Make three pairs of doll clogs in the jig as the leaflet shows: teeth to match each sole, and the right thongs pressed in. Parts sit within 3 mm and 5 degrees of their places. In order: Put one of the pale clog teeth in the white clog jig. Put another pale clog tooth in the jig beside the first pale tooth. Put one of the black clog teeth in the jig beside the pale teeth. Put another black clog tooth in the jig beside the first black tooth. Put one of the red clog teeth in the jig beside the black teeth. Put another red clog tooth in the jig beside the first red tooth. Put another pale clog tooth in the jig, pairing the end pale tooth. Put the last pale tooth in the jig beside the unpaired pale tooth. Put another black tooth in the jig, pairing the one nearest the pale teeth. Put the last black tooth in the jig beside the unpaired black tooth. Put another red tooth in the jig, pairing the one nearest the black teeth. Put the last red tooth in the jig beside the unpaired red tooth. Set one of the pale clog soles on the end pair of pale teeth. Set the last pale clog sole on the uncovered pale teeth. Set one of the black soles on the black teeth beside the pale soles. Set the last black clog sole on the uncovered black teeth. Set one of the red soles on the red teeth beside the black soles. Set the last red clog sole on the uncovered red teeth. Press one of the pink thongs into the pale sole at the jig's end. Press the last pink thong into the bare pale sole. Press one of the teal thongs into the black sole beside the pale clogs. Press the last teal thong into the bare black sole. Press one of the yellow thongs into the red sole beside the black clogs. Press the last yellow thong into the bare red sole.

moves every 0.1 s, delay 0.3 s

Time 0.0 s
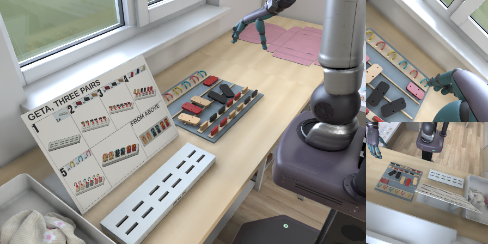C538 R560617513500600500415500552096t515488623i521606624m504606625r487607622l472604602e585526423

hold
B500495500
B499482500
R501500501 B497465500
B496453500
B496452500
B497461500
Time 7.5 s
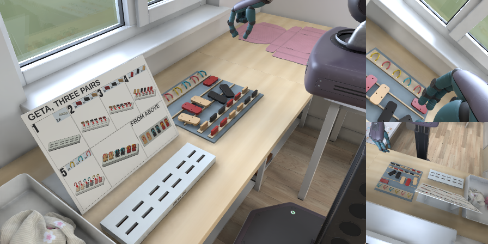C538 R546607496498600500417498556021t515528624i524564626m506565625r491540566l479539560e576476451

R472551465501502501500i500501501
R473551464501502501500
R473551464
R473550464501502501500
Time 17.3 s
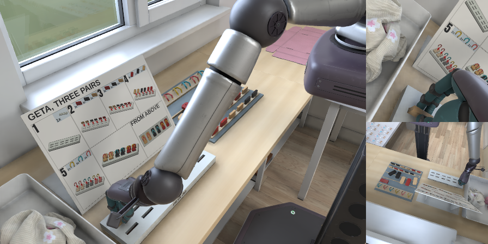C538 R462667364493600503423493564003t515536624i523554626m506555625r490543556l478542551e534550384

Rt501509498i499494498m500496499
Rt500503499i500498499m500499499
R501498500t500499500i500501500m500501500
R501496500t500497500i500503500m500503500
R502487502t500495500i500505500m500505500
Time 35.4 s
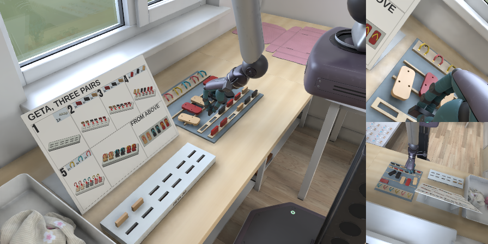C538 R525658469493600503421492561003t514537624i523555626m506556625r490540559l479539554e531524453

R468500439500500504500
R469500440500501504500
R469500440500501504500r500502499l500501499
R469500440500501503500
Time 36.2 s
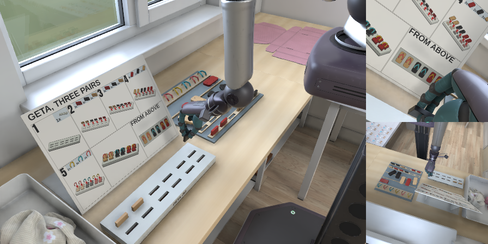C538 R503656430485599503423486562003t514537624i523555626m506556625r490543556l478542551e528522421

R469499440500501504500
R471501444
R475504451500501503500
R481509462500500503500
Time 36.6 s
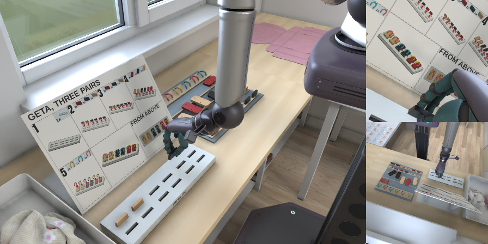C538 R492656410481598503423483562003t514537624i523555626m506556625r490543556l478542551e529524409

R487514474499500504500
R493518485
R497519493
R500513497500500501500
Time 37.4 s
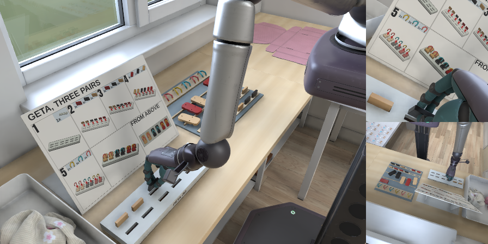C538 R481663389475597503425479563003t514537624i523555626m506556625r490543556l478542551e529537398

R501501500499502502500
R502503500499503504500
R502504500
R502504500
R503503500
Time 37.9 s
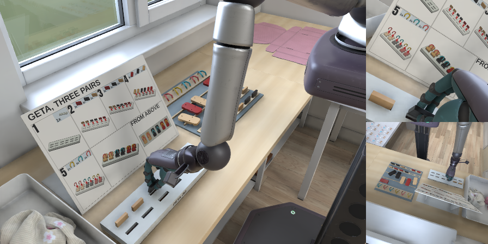C538 R481664388475597503425479563003t514537624i523555626m506556625r490543556l478542551e529537397

R505502500
R506501500
R506501501
R504500502499500497500
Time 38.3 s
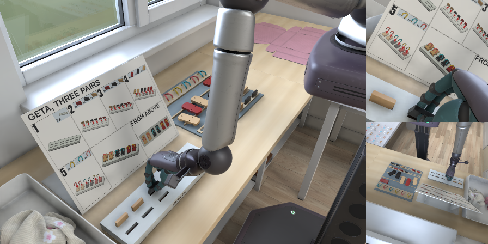C538 R481665388472596503428477565003t514537624i523555626m506556625r490543556l478542551e529539396

R502500503497500495500
R499501503497500492500
R497502503497500490500
R496503501499500488500
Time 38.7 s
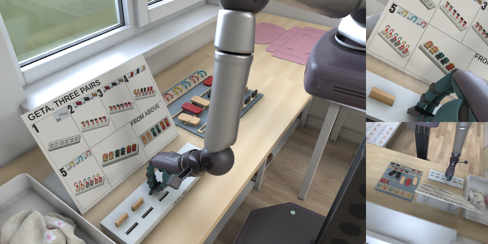C538 R482666388473596502427478565003t514537624i523555626m506557625r490543556l478542551e529539397

R496503500501500488500
R496502499502500490500
R498502498502500492500
hold
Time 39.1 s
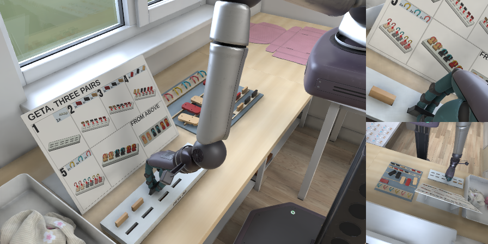C538 R481667389484599500425488566003t514537624i523555626m506557625r490543556l478542551e528537401

R500500499
hold
hold
hold
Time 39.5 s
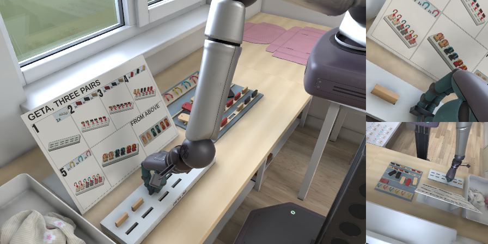C538 R481668388492600502425493565003t514537624i523555626m506557625r490543556l478542551e527538403

Rt501505498i499496498m500498499
Rt501500500i500499500m500499500
Rt500498500i500502500m500502500
Rt500496500i500505500m500505500
Rt500494500i500509500m500507500r500499502l500499501
Rt501494500i500507500r500496504l501498505
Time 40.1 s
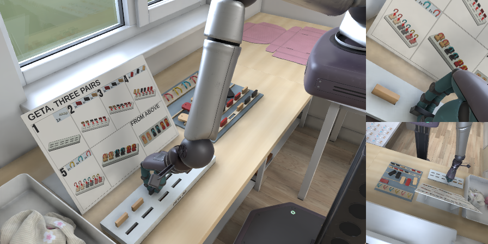C538 R480668388493600502425493565004t514536624i523555625m506557625r490543556l478542551e527538403

Rt501494500i500504500m500502500r500499505l500499503
Rr500497505l501498505
R502499501t501496501r500500506l501499504
hold
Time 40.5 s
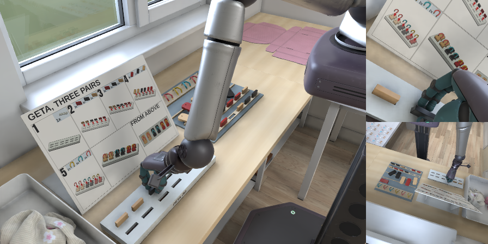C538 R480668388493600502425493565017t514532624i523563626m507564625r490541558l478540554e527538403

R502492502t501498501m500500501
R502481502r500500502l500500502
R507470511m500501500
R516465527501499500500t500502500
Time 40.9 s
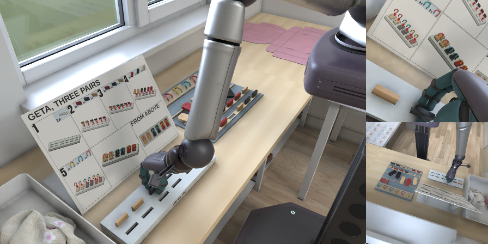C538 R480667388493600502425493565019t515529624i523563625m506563625r490540565l479539558e527538403

R526471544501499499500t499502500e507461519
R533482556
R537493562500499499500
R538498564
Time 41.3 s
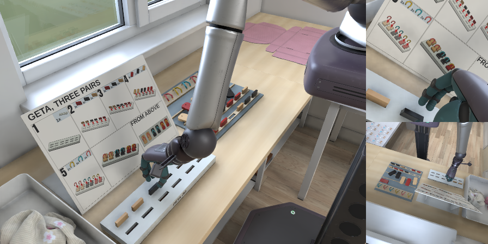C538 R483659393493600502424493565020t516528625i523563625m507564625r490540566l479539560e529527407

R539499565500499499500
R539499565500499499500
R540499564
R540500565500499499500
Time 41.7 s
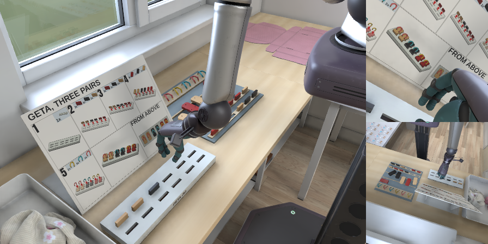C538 R494656413494600503423493564019t515530625i523563625m507564625r490540566l479539560e530520416

R539499565
R539500565500499500500
R539500564500499500500
R539500564
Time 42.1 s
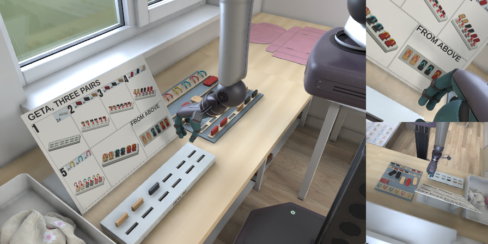C538 R505656432495600503423494563019t515530625i523563625m507564625r490540566l479539560e529519426

R539500563500499499500
R539499564
R539499563
R539500562500499500500
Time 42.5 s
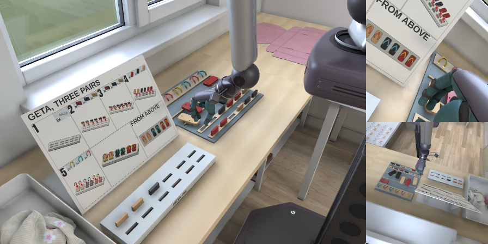C538 R517656453495600503422494562019t515530625i523563625m507564625r490540566l479539560e530520443

R535504555
R528511544501499500500
R519518530501499500500
R511524517
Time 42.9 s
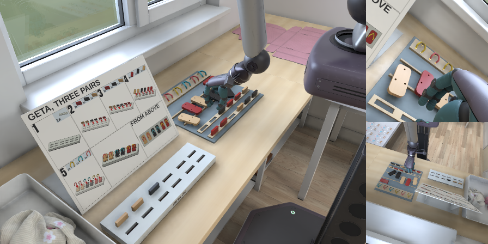C538 R531656476496600503421495561019t515530625i523563625m507564625r490540566l479539560e538521466

R505522508
R502514503
R501506501500500500500
R501501500
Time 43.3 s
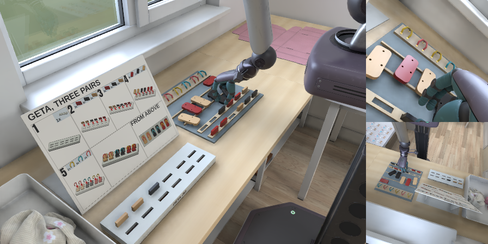C538 R537662486496600503421495561019t515530625i523563625m507564625r490540566l479539560e540529474

hold
hold
R500505500
R500511500
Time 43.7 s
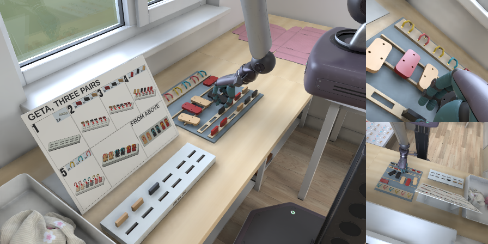C538 R537665487496600503421495561019t515530625i523563625m507564625r490540566l479539560e540531475

R501515499
R501514500
R502510500
hold
hold
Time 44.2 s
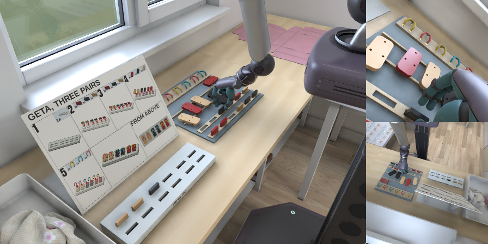C538 R537667487496600503421495561019t515530625i523563625m507564625r490540566l479539560e539533475

Rt500506500i500495500m500496501
hold
Rt500506500i500494500m500495500
Rt500506500i500494500m500494500
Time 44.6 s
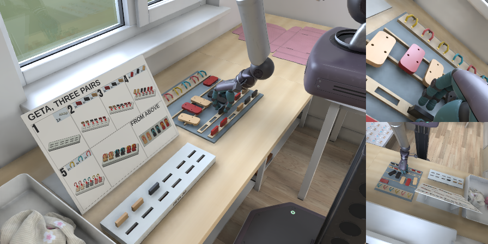C538 R537670487496600503421495561019t515530625i523563625m507564625r490540566l479539560e539536476

Rt500506500i500494500m500494500
Rt500502500m500494500
Rt500504499i500497499m500498499
Rt501510497i499496498m499497498r500500499l500500499
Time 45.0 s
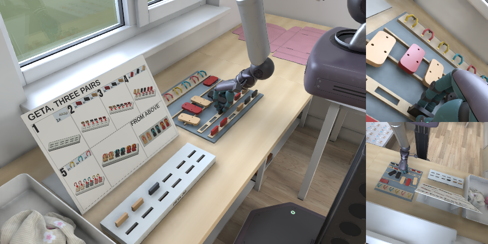C538 R537670487496600503421495561006t515536625i524557626m507558626r490540566l479539560e539536475

Rt502515495i499495498m499496497r500500497l501500497
Rt502516495m499495497
Rt502514495i499494498r500500497
Rt501513495i498493497r500500497l501500497
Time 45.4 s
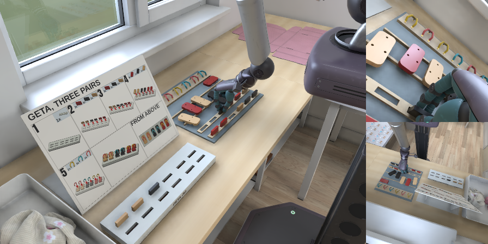C538 R537670487496600503421495561005t515536625i524555626m507556626r490540566l478539560e539536475

hold
R500493500r500500497
R500483499r500500497l500500498
R497470493500500501500
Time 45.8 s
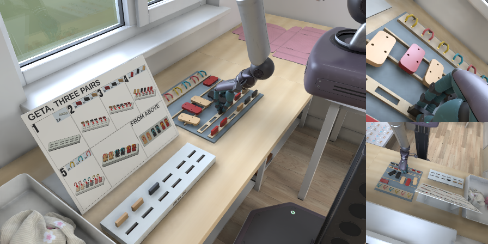C538 R537670487496600503421495561003t515537625i524555626m506556625r490540561l479539555e539536476

R493461483500500503500
R485463468500500505500r500501498l500501498
R477474455500500505500
R470488446500500505500
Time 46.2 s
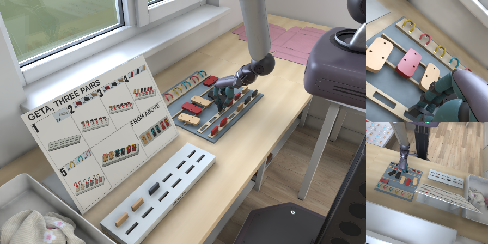C538 R536663485495600503421494561003t514537625i524555626m506556625r490540559l479539553e539529473

R468496441500500504500r499501499l500501499
R468499440500500504500
R468499439500500504500
R468499439500500504500r500502499l500501500
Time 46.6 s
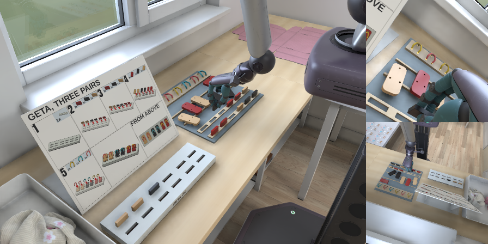C538 R529656472490599503421490561003t514537625i524555626m506556625r490541557l479540552e537523465

R468500439500500504500
R469500439500500504500
R469500439500500504500
R469499438500500504500
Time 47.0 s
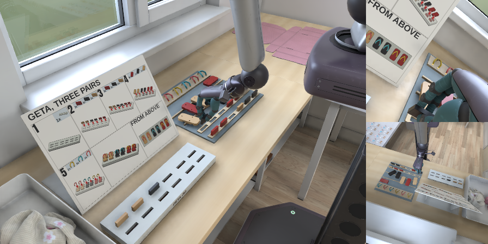C538 R516656449485599503422486561003t514537625i524555626m506556625r490543556l478542551e529525447

R469498438500500504500
R469498439500500504500
R468499440500500504500
R470500443500500504500
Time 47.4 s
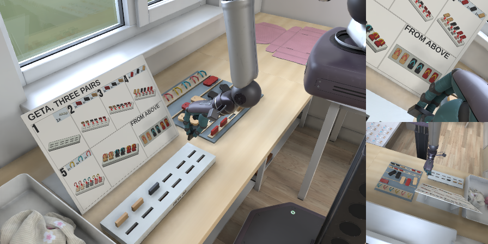C538 R507656431481598504422483561003t514537625i524555626m506556625r490543556l478542551e527526436

R472502447500500504500
R478506456500500504500
R484511467499500504500
R491516479499500504500
